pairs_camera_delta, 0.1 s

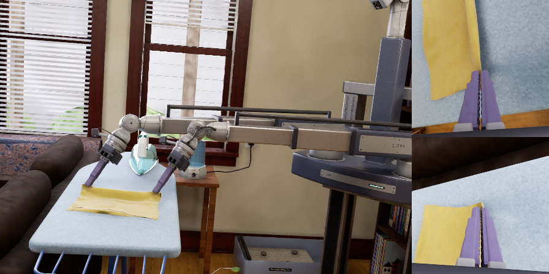R -382 152 1605, -52 82 -23, 4 29 96, 2. L -159 171 1589, -54 81 -21, 11 31 94, 2. Camera 1373, 8 -98 -17

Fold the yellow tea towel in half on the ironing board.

R: position x=+1 y=+4 z=+25 rotation rx=+4.8 ry=+0.5 rz=-0.6 grip=-2 | L: position x=+1 y=+4 z=+24 rotation rx=+4.8 ry=+0.8 rz=-0.7 grip=+2
